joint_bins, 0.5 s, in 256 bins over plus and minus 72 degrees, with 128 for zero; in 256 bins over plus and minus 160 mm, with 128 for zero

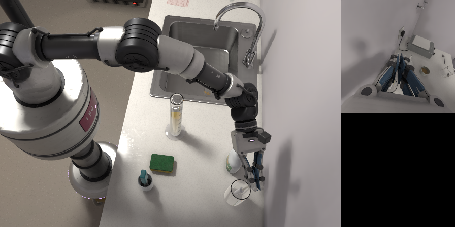R joints -1 72 56 -75 58 -59, 730 -200 1226, 29 -81 -51, -95 -31 -3, 5. Torso joints 374. Camera 507 -428 2045, -6 46 -89, 99 13 0

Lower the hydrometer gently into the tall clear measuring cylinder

124 125 129 125 137 127 0 128
